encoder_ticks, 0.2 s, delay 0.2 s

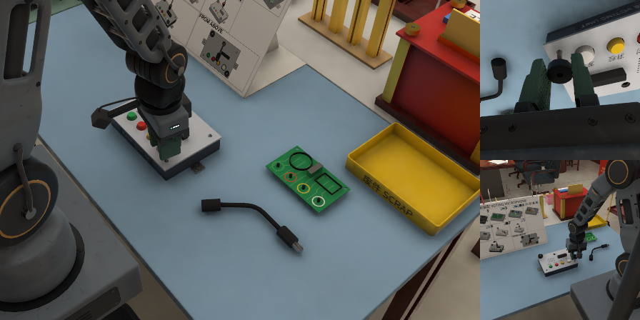R joints -16 17 137 0 25 -155, 353 83 81, 0 0 -100, 16 99 0, 27. Torso joints 505. Base. Camera 10 -482 787, 45 48 -75, 76 -65 4
1868,2244,3612,2045,2334,287,27,505,0,0,2048

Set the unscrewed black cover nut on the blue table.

1900,2226,3598,2045,2365,482,0,505,0,0,2048
